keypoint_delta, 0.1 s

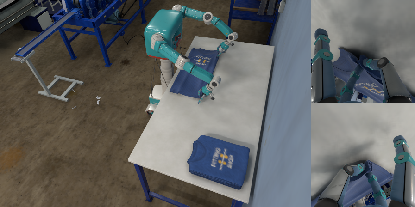R 224 1397 1323, -44 88 19, -81 -48 35, 1, tips 0 -3 123, 78 0 121, 0 12 123, -78 0 121. L 472 1398 1896, -45 87 20, 80 49 -34, 2, tips 0 8 121, 86 0 117, 0 -7 120, -78 0 121. Base. Camera 1425, -8 74 67, 99 11 0

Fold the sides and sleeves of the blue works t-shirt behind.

R501497500527516489475486511t500478500i515500490m500513499r483500489 L500496500528517488477486510t500517502i506500495m500482502r487500492 B500500500
